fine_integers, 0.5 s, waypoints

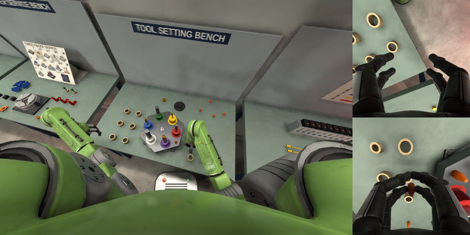R 333 -100 104, 1 -1 -100, 25 97 -1, 0, tips 18 -5 143, 18 5 142, -18 13 146, -18 -14 146. L 360 535 161, 0 0 -100, -71 71 0, 71, tips 18 43 146, 18 -43 147, -18 -43 147, -18 43 147. Base. Head 0 60. Camera 98 1 864, 50 0 -87, 0 -100 0
33264,-10034,10433,3972,31040,-151,0,1798,-487,14313,1842,507,14237,-1842,1331,14626,-1842,-1396,14589,35980,53537,16071,-11993,29036,-34,7084,1848,4334,14624,1842,-4350,14692,-1842,-4326,14662,-1842,4320,14674,0,0,0,-10,10478

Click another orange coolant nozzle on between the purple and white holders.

27474,3044,12130,3978,31140,-18,0,1806,1091,13354,1842,-1800,12804,-1842,-2076,12601,-1842,1939,12643,35984,53515,16082,-11993,29034,-42,7089,1844,4336,14620,1842,-4343,14699,-1842,-4358,14663,-1842,4288,14688,11,15,3,-7,10477
